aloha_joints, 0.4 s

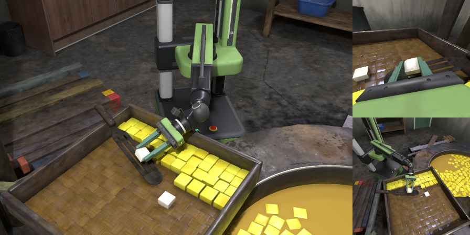R joints 15 153 -65 -56 -119, 789 -394 149, 34 -87 -35, -87 -44 24, 43. Torso joints 281. Camera 1695 -436 1000, -78 14 -61, 17 99 1
[0.257, 0.153, -1.136, -0.984, -2.082, 0.39, 0.281]

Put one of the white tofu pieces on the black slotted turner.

[0.262, 0.159, -1.098, -1.003, -2.103, 0.38, 0.281]
